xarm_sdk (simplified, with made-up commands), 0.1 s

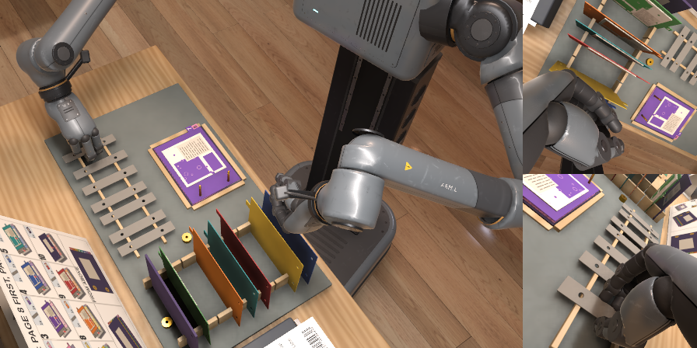R 499 -369 27, 0 0 -100, 26 97 0, 16, tips 17 30 123, 25 63 125, 6 62 124, -13 40 60. L 432 85 257, -50 -79 -36, -34 -20 92, 5, tips 17 -36 124, 24 -58 124, 6 -58 124, -14 -58 121. Camera 903 357 1091, -47 -31 -83, -63 77 6
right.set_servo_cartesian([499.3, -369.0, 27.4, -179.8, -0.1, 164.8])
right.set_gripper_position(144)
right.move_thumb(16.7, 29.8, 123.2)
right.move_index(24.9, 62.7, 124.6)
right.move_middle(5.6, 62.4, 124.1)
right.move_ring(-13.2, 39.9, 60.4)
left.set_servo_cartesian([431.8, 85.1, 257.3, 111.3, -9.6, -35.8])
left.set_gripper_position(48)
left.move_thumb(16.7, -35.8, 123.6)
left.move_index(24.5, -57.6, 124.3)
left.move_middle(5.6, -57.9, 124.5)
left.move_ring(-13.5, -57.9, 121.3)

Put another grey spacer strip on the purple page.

right.set_servo_cartesian([498.2, -369.5, 28.2, -179.9, -0.1, 164.8])
right.set_gripper_position(0)
right.move_thumb(18.8, 47.3, 117.7)
right.move_index(23.9, 53.8, 121.6)
right.move_middle(5.6, 55.0, 120.8)
right.move_ring(-13.2, 40.9, 57.4)
left.set_servo_cartesian([432.0, 85.0, 257.3, 111.3, -9.6, -35.8])
left.move_thumb(17.3, -36.4, 123.2)
left.move_index(24.3, -57.0, 124.5)
left.move_middle(5.6, -58.0, 124.5)
left.move_ring(-13.9, -57.8, 121.3)
